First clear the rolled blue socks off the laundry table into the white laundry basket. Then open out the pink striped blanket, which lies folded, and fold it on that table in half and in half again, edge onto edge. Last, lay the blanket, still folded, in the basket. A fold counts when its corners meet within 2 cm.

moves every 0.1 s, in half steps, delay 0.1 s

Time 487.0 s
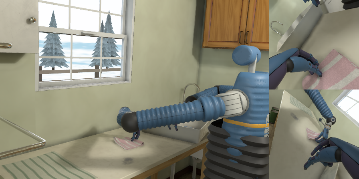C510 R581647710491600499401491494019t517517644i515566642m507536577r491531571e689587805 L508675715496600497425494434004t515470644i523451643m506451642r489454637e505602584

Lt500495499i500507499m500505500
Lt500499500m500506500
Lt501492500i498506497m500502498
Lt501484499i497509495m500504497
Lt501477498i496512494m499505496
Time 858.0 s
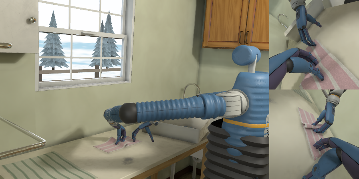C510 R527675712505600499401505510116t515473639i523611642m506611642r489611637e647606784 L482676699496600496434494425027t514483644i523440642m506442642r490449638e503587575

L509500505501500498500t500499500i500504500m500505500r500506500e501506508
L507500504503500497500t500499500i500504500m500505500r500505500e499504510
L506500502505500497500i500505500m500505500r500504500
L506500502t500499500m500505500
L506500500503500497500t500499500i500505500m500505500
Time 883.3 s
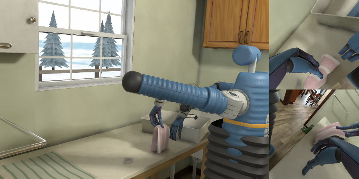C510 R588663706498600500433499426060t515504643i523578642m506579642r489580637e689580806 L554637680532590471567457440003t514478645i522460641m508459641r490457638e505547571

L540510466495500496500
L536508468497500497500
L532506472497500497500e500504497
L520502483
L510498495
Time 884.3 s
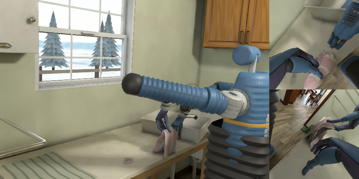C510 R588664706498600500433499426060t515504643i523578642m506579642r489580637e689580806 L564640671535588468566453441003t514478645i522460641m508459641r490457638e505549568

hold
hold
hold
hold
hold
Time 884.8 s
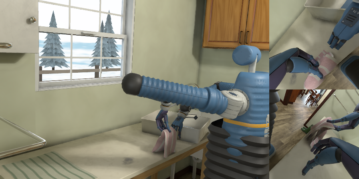C510 R588664706498600500433499426060t515504643i523578642m506579642r489580637e689580806 L564640671535588468566453441003t514478645i522460641m508459641r490457638e505549568

hold
L505498497
L516496488498500499500
L529496475498500496500
L537496469497500495500
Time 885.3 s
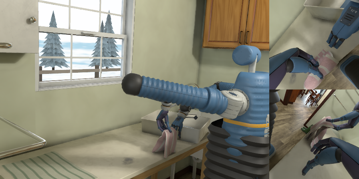C510 R588664706498600500433499426060t515504643i523578642m506579642r489580637e689580806 L566640669535588468566452442003t514478645i522460641m508459641r490457638e505549568

L537500469494500495500e498500496
L528514477494500495500
L516528488495500496500
L504536498495500496500
L496536505495500496500
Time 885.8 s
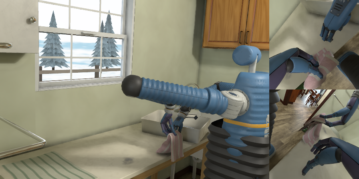C510 R588664706498600500433499426060t515504643i523578642m506579642r489580637e689580806 L573644663539585464563447444003t514478645i522460641m508459641r490457638e504551567

L488536511498500496500
L484532515498500496500
L483528517497500497500e496510523
L486522517497500497500
L491512511
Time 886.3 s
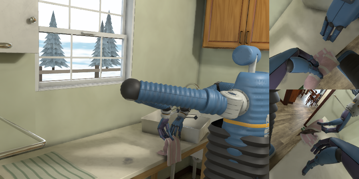C510 R588663706498600500433499426060t515504643i523578642m506579642r489580637e689580806 L569654667542582462561443445003t514478645i522460641m508459641r490457638e503556571

hold
hold
L503496500
hold
hold
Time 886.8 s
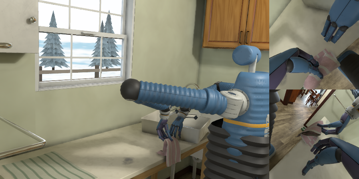C510 R588663706498600500433499426060t515504643i523578642m506579642r489580637e689580806 L568655667543582462561443446003t514478645i522460641m508459641r490457638e503556572

hold
hold
hold
hold
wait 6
L488508511
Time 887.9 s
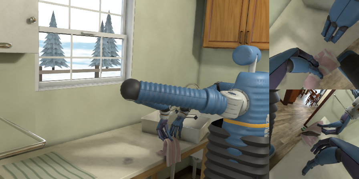C510 R588664706498600500433499426060t515504643i523578642m506579642r489580637e689580806 L568655668543582462561443446003t514478645i522460641m508459641r490457638e503556572

L475522523498500499500
L468530531497500497500
L467530532497500497500
L468532531497500497500e497516531
L471532528497500497500e497512531
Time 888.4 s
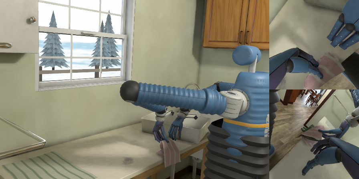C510 R588664706498600500433499426060t515504643i523578642m506579642r489580637e689580806 L562661673544580460560440447003t514478645i522460641m508459642r490457638e502560577

L472532526497500497500
L474530527
L476530524498500499500
L478524523498500499500
L479520519500500497500
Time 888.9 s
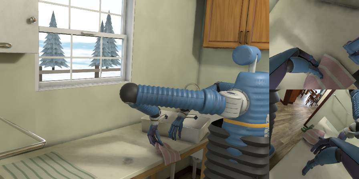C510 R588664706498600500433499426060t515504643i523578642m506579642r489580637e689580806 L554670680546578458558437448003t514478645i522460641m508459642r490457638e502564584

L481516516500500497500
L489508509
hold
hold
hold
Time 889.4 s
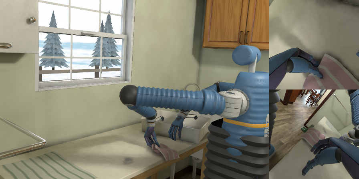C510 R588664706498600500433499426060t515504643i523578642m506579642r489580637e689580806 L550674684548577457557436449003t514478645i522460642m508459642r490457638e501566587

hold
hold
R503496497i500501500 L502498501
R507494485503494497500t500496499i500504500m500504500r500504500 L496498505
R512492471508486494500t500495499i500505500m500505500r500505500 L491498511
R515488458514478493500 L485498514
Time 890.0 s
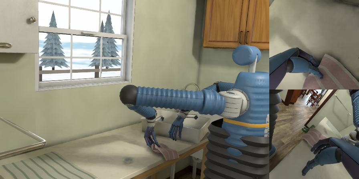C510 R589663705499600501435501424064t515502643i523581642m506581642r489581637e688580806 L549674684548577457557436449003t514478645i522460642m508459642r490457638e501567587

R519486448517472493500e426468481 L487498512e501496520
R521486442516470490500 L492496506e501494514
R521486442518470489500 L499496502e501500508
R520488443519470490500 Le500504506
R516492445519470490500
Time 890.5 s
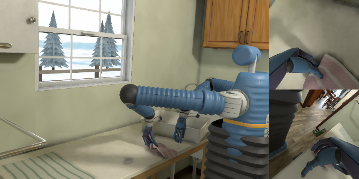C510 R594660692505598517457518411069t515500643i523583642m506584642r489584637e670572801 L547674687548577457557436449003t514478645i522460642m508459642r490457638e502566589

R512498450519470493500
R507500456520470496500
R504502459520472499500
R503504463521472500500
R502506464523472501500
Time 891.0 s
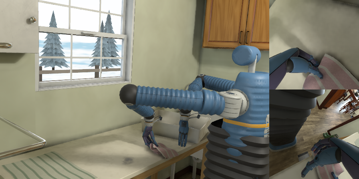C510 R595661681502593536483536408069t515500643i523583642m506584642r489584637e647565789 L547674687548577457557436449003t514478645i522460642m508459642r490457638e501566589

R499508465523470501500
R496510465520470501500e425476437
R496510465520472501500e427478434
R498510466523472501500
R498512466523470501500
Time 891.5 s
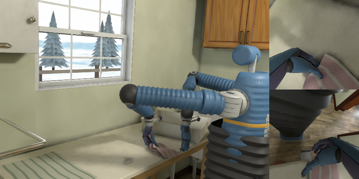C510 R593663672489584553506554416069t515500643i523583642m506584642r489584637e626558773 L546674687548577457557436449003t514478645i522460642m508459642r490457638e502565589

R495512469521470503500
R494512471521472503500
R492514472520472501500e452518442
R490516472519470503500e461546456
R487520473518468507500e468564464
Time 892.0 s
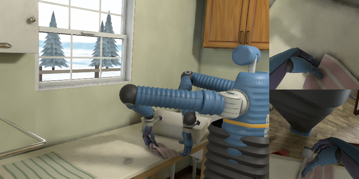C510 R590667665472572563526569433069t515499643i523583642m506584642r489584637e610557755 L547674686548577457557436449003t514478645i522460642m508459642r490457638e502565590

R483520474515468510500e472562468
R478522476515468510500e478564470
R477524478515468510500e483562477
R479524479513470509500e487562478
R479520482512472510500e492556482
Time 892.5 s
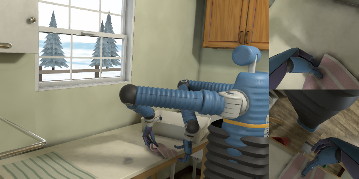C510 R583673658449560561537580452069t515499643i523583642m506584642r489584637e604573747 L547674687548577457557436449003t514477645i522460642m508459642r490457638e502566590

R483518486511476509500e495548488
R491510489508484507500e498538493
R497502495503492503500
hold
hold
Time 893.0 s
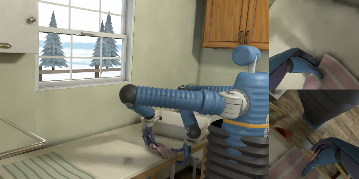C510 R578676655437553556539585464069t515499643i523583642m506584642r489584637e602583744 L547674687548577457557436449003t514478645i522460642m508459642r490457638e502566590

hold
R490500512e514524520
R478500523e528548535
R475500529e536560541
R476498527e534556534
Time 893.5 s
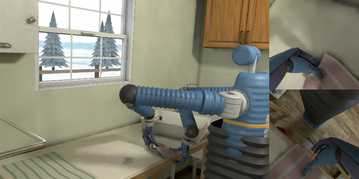C510 R575677658437554556539584463069t515499643i523583642m506584642r489584637e605587748 L547674687548577457557436449003t514478645i522460642m508459642r490457638e502566590

R480498523e527544526
R484494515e520528520
R491486511e517524514
R495478506e514520512
R499472504500500500500e509508511
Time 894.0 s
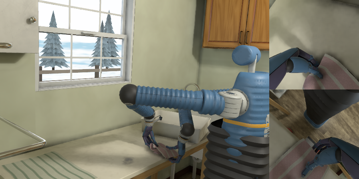C510 R570675663437554556539584463069t515499643i523583642m506584642r489584637e612597755 L547674687548577457557436449003t514478645i522460642m508459642r490457638e502565590

R500470503498500499500
R502470501
R500472503
R499474504498500499500m500498500
R495476506497500497500
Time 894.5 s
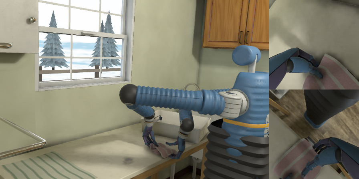C510 R570669664438555555540583463071t515499643i524584642m506586642r489584637e613597757 L547674687548577457557436449003t514477645i522460642m508459642r490457638e502565590

R496484505
R502492501m501500500
Rm500501500
hold
hold
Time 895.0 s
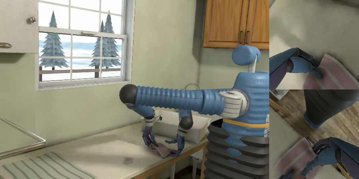C510 R569666664438556555541583462070t515499643i523584642m506584642r489584637e614595758 L547674687548577457557436449003t514477645i522460642m508459642r490457638e502566590

hold
R510496495505500504500
R518496489508500509500
R522498490509500511500
R521498500508500509500
R521500513506500508500
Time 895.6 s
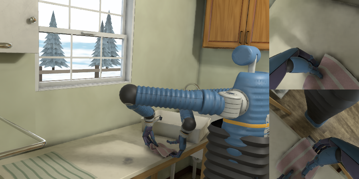C510 R571666663436551557537586465070t515499643i523584642m506584642r489584637e612594755 L547674687548577457557436449003t514478645i522460642m508459642r490457638e502565590

R519502521506500505500
R513504522505500504500
R506502518505500504500
R493500505
R481498491
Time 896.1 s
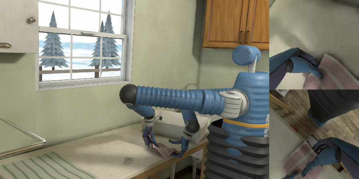C510 R574667667433544559533590470070t515499643i523584642m506584642r489584637e613593757 L547674687548577457557436449003t514477645i522460642m508459642r490457638e502566590

R475496483
R476496485e498526490
R487496491
hold
hold
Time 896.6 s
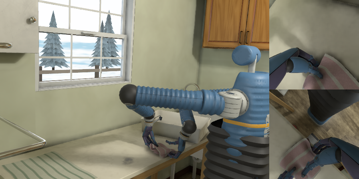C510 R569667664433544560533590470070t515499643i523584642m506584642r489584637e611597754 L546674687548577457557436449003t514477645i522460642m508459642r490457638e502565590

hold
hold
R509496492498500499500
R517496486497500497500
R522496484497500497500e504526498
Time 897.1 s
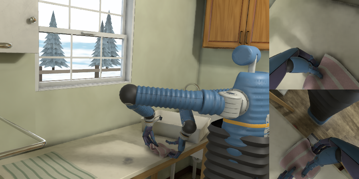C510 R569667664433545560533589470070t515499643i523584642m506584642r489584637e611597754 L547674687548577457557436449003t514477645i522460642m508459642r490457638e502565590

R520498486497500497500e508538499
R522506484495500496500e510542498
R520512483494500495500e512548495
R520516483495500496500e512546495
R520516486495500496500
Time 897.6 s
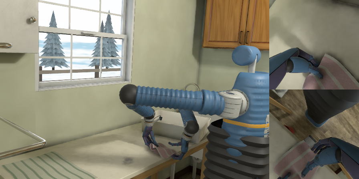C510 R574669660435550558536587466070t515499643i523584642m506584642r489584637e613606753 L547674687548577457557436449003t514478645i522460642m508459642r490457638e502566590

R513508491
hold
R503498500
hold
hold
R504508501505500504500t500503501i500496500m500497500r500497500e502518494 L505496497
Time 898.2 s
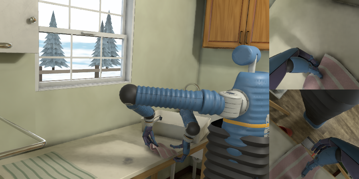C510 R576671658436552557538586465070t515499643i523584642m506584642r489584637e614610752 L547674687548577457557436449003t514477645i522460642m508459642r490457638e502565590

R506520500506500508500t500507501i500493500m500493500r500493500e505532491 L510496495
R507526498508500509500t500510501i500490500m500490500r500490500e508540488 L512496492
R506522500509500511500t500511501i500490500m500489500r500489500e508538488 L509496492
R502520504509500511500t500504500i500495500m500495500r500495500e508534488 L507496495
R496518507511500512500i499500500m500499500r500496500e508530491
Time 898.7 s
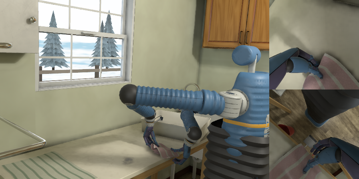C510 R577676658433545559532590469050t515509644i523574642m506574642r489575637e615617750 L548674685548577457557436449003t514477645i522460642m508459642r490457638e502565589

R494512510511500512500t500507501i499496499m500499500e508526494
R491502511509500511500t500502500i500498500r500499500e508520497
R490500512508500509500t500504501i500498500m500499500e510520498
R491498511508500509500t500498499m500498500e508518499
Rt500498500m500499500e506512500
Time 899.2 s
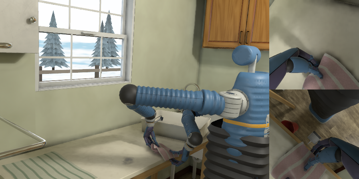C510 R574678660430534563524594477041t515515645i523569642m506571642r489571637e618623749 L548674685548577457557436449003t514477645i522460642m508459642r490457638e501565589

R500498503
hold
hold
R500496503
Rm501499501e490482499
Re473452498
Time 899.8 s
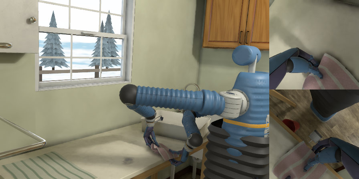C510 R573679661429530563522595479043t515513644i523570642m506571642r489571637e618625749 L548674685548577457557436449003t514477645i522460642m508459642r490457638e502565589

Ri501500501e461428493
Rm500498500e458420490
Re459418486
Re460418482
Re463420476
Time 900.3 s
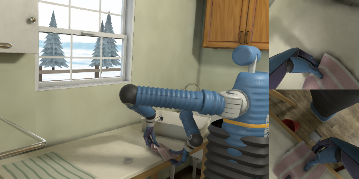C510 R574679661428530563521595479043t515513644i524570643m506570642r489571637e609609746 L548674685548577457557436449003t514477645i522460642m508459642r490457638e501566589

Ri499499500e464418474
Re465416470
R499496504e468418467
Re480448475
hold
